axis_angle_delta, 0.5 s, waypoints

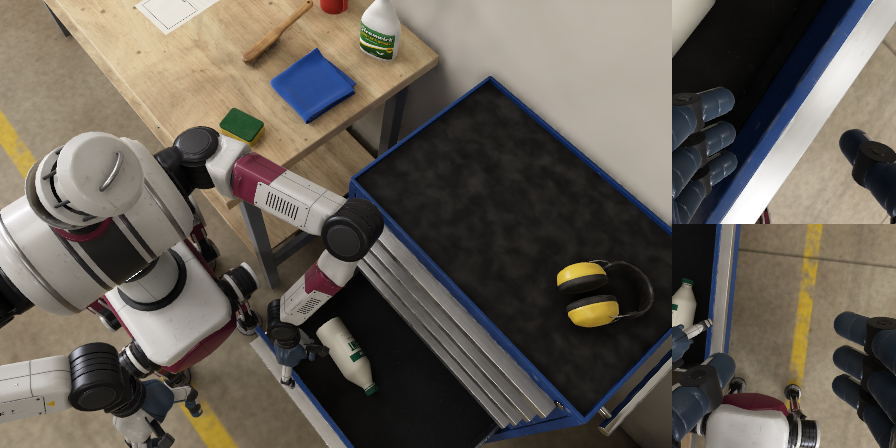R 528 -90 1043, 37 7 -93, 19 -98 0, 62, tips 0 -41 145, 23 39 147, 0 39 146, -23 39 147. L 504 161 620, 29 -11 -95, 50 -83 25, 67, tips 0 46 145, 23 -39 147, 0 -39 147, -23 -38 146. Camera 751 72 2048, -31 27 -91, 64 77 1

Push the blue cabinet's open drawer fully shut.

right gripper: 6.2; thumb: 0.0 0.0 0.0; index: 0.0 0.0 0.0; middle: 0.0 0.0 0.0; ring: 0.0 0.1 -0.1
left position: -1.6 -12.1 -0.4; rotation: -0.19 -0.23 0.95 20.8; gripper: 3.7; thumb: 0.0 -1.7 0.0; index: 0.0 1.5 0.0; middle: 0.0 1.5 0.0; ring: 0.0 1.5 0.0
